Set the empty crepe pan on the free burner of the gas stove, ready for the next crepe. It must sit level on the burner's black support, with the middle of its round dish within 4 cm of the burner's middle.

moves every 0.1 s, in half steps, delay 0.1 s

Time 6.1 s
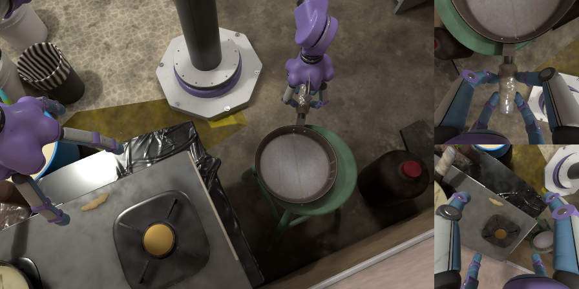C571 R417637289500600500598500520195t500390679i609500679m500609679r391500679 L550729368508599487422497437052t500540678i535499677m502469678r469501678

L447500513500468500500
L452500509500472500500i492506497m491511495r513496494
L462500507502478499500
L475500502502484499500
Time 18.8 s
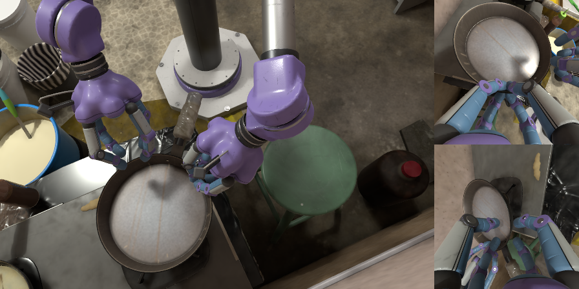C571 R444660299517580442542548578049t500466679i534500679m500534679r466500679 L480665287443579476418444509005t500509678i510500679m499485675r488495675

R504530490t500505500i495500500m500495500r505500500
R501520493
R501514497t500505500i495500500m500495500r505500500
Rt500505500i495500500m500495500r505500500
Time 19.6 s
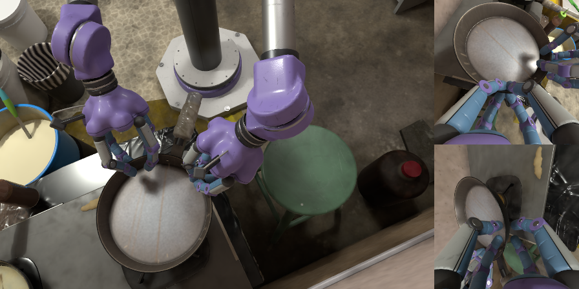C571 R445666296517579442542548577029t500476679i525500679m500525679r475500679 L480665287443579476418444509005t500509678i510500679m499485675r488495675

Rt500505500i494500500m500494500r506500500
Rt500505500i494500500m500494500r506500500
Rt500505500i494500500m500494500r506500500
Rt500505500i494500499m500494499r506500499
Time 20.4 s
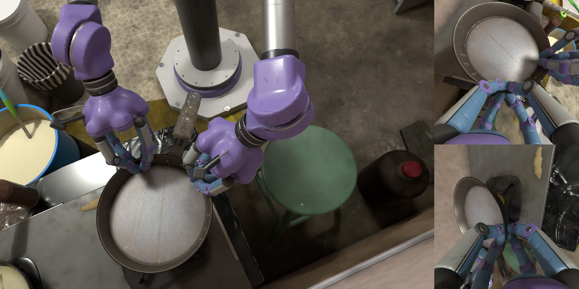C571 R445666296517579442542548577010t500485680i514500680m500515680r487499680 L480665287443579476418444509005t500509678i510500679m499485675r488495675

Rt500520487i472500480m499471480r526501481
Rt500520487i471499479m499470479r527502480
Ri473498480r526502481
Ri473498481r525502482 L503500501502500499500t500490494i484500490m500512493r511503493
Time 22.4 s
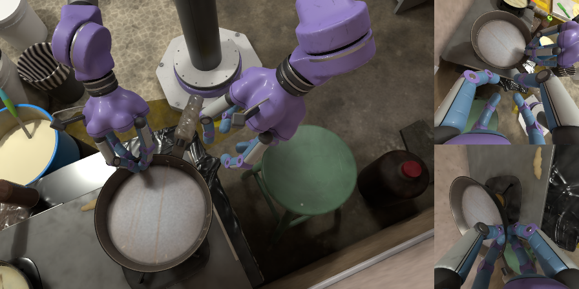C571 R445666296517580442541548578005t500488678i512501678m502512679r490499677 L496642299443579476418444509050t500535679i534500679m500465679r465500678

L500500500
hold
R501498497501502497500
R501496493502506495500t501519488i473494481m496470478r524505483
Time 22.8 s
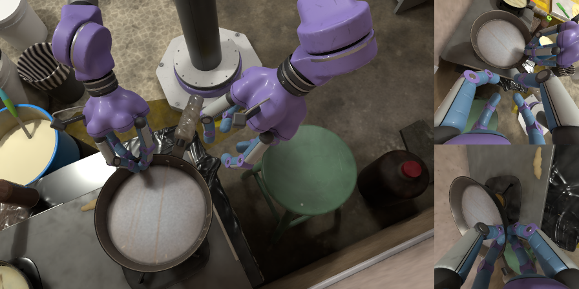C571 R445666296517580442541547578005t500488678i512501678m502512679r490499677 L496642299443579476418443509050t500535679i534500679m500465679r465500678

R503498481506512493500
R504504468511520491500
R506524458511526491500
R506552456508526492500
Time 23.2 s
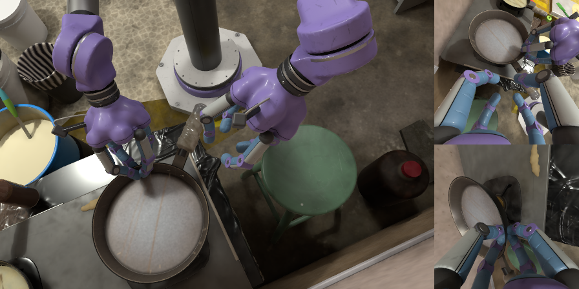C571 R445668291514583446552540575005t500488678i512501678m502512678r490499677 L496642299443579476418443509050t500535679i534500679m500465679r465500678

R506568467502522495500
R502566480499514498500t501519488i473493481m495470478r524506483
R502554490t501519488
R501542497497502499500t501519488i473492481
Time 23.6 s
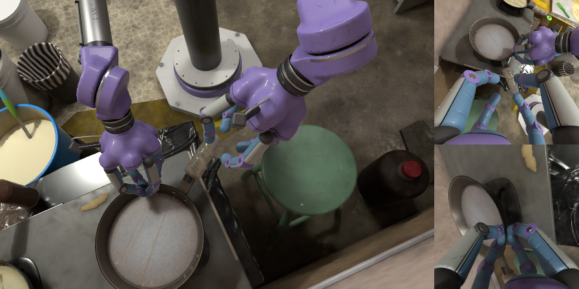C571 R446683284508585447563537569005t500488678i512501678m501512678r490499677 L496642299443579476418443509050t500535679i534500679m500465679r465500678

R500530500t501519488
R500516500t501519488
R500508500t501519488m494470478
Rt502519488
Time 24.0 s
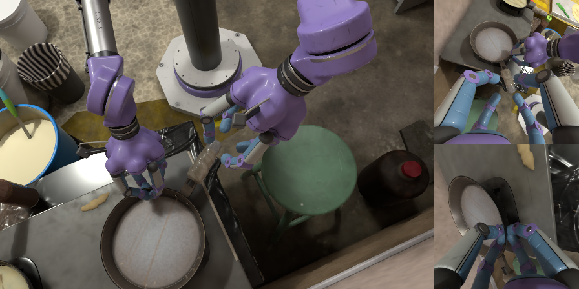C571 R446688284508584447563537568004t500488678i512501678m501512678r490499677 L496642299443579476418443509050t500535679i534500679m500465679r465500678

Rt502519488
Rt502519488i473491481
Rt502519487
Rt502519487
Rt502519487r523507483
R500496500t502519488
R500494500t502519488
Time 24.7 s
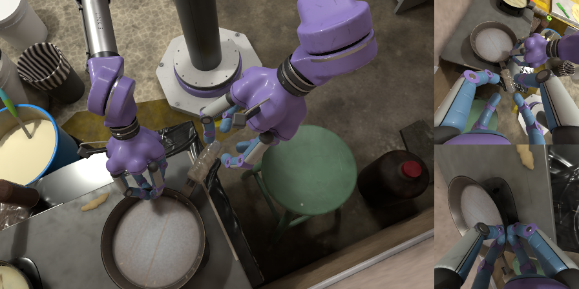C571 R446688284508584447563537568004t500488678i512501678m501512678r490499677 L496642299443579476418443509050t500535679i534500679m500465679r465500678

Rt502519488i473490481m493470478
Rt502519488
Rt502519488
Rt502519488
R501500502t502519488
R501504502t502519488
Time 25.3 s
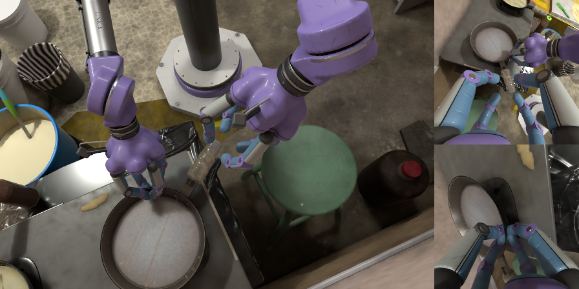C571 R446688284508584447563537568004t500488678i512501678m501512678r490499677 L496642299443579476418443509050t500535679i534500679m500465679r465500678

R500506500t502519488
R500504500t502519488i473489481r523508484
R500504500t502519488
R500506500t502519488
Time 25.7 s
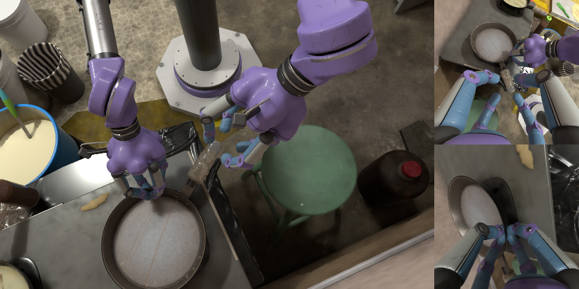C571 R446689284508584447563537568004t500488678i512501678m501512678r490499677 L496642299443579476418443509050t500535679i534500679m500465679r465500678

R500508500t502519487m492470477
R498508501t502519487
R499508503t502519488
R501508502t502519488
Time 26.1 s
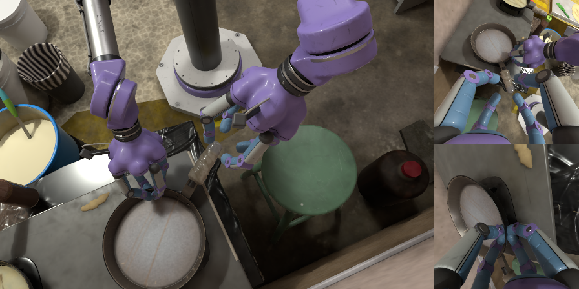C571 R446691284508584447563537568004t500488678i511501678m501512678r490499677 L496642299443579476418443509050t500535679i534500679m500465679r465500678

R501510502t502519488
R500500500500500500500t502519487i474489481m493470478
Rt502519487
Rt503519487
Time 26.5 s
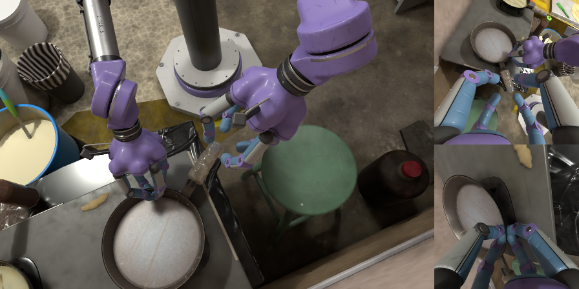C571 R446691284508584447563537568004t500488678i511500678m501512678r490499677 L496642299443579476418443509050t500535679i534500679m500465679r465500678

Rt503519487
Rt503519487i474488481m492470478
Rt503519487
Rt502516490i478493485m496476483r519504487
R501498502t501506497i491496496m497490495r507503496
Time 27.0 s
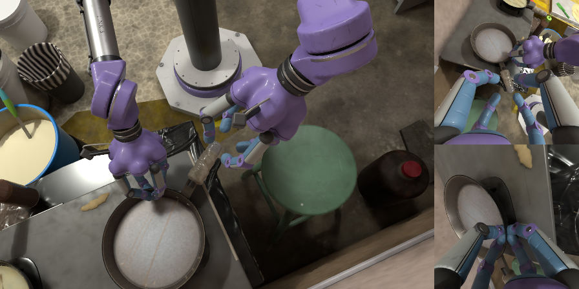C571 R446691284508584447563537568004t500488678i511500678m501512678r490499677 L496642299443579476418443509050t500535679i534500679m500465679r465500678

Rt500499500i501500500m500501500r499500500
R499498503t500497500i503500500m500503500r497500500
R499498503t500496499i505500499m500504499r496501499
R498486505t500482502i516499500m499516500r483501500
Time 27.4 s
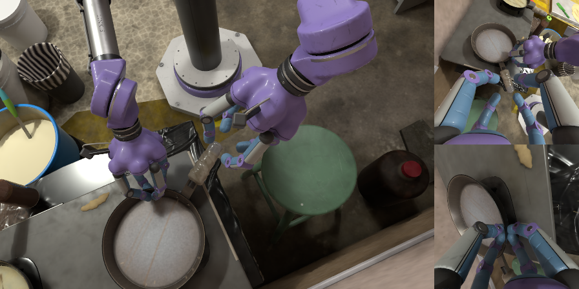C571 R446691285508584447563537568010t500485678i514501678m501515678r487498678 L496642299443579476418443509050t500535679i534500679m500465679r465500678

R499472509t500477500i523499500m499522500r475502500
R499454513t500485500i517499501m499517501r480501501
R498440516t500496499i508500501m499508501r491501501
R497430514t500501500
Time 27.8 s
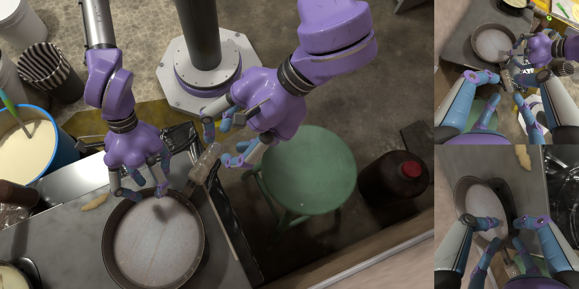C571 R446683287508584447563537568050t500464679i534500678m500534678r465500678 L496642299443579476418443509050t500535679i534500679m500465679r465500678

R496428512r501500501
R497428508
R498430505
R499440503
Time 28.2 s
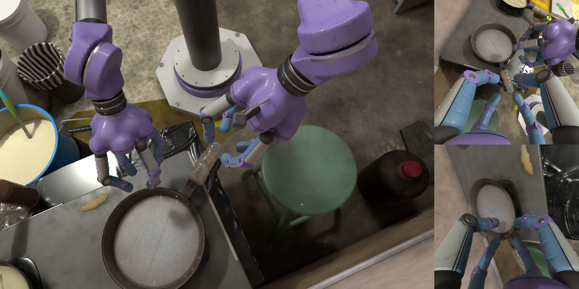C571 R445668290508584446563537568050t500465679i535500678m500535679r465500679 L496642299443579476418443509050t500535679i534500679m500465679r465500678

R501452502
R500466500
R499476498
R499488498
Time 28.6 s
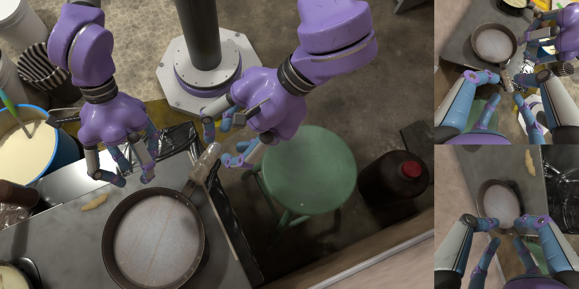C571 R445658290508584447563537568050t500465679i535500678m500535679r465500679 L496642299443579476418443509050t500535679i534500679m500465679r465500678

hold
R500500500
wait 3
R500502500
hold
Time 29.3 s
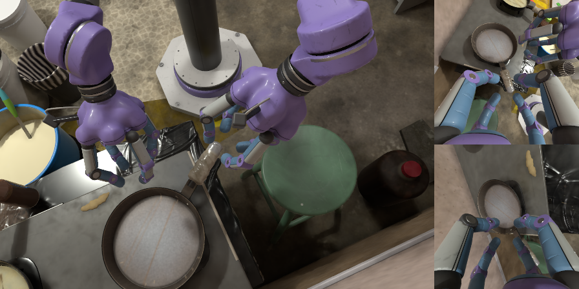C571 R445657290508584447563537568050t500465679i535500678m500535679r465500679 L496642299443579476418443509050t500535679i534500679m500465679r465500678

R500502500
hold
hold
hold
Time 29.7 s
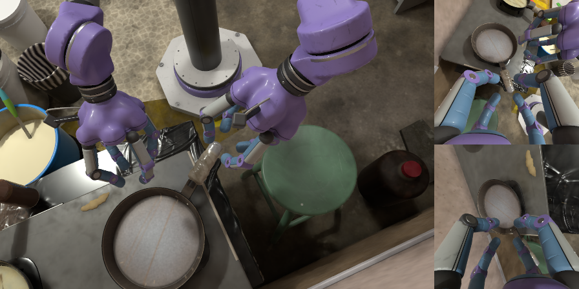C571 R445658290508584447563537568050t500465679i535500678m500535679r465500679 L496642299443579476418443509050t500535679i534500679m500465679r465500678

hold
hold
hold
hold
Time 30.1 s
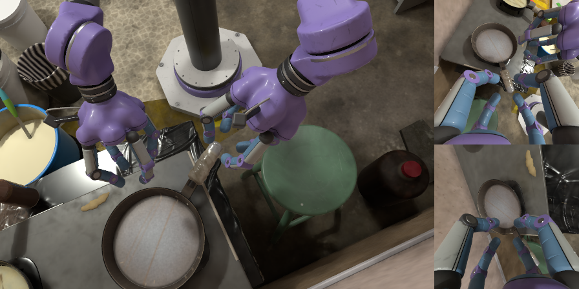C571 R445658290508584447563537568050t500465679i535500678m500535679r465500679 L496642299443579476418443509050t500535679i534500679m500465679r465500678

done
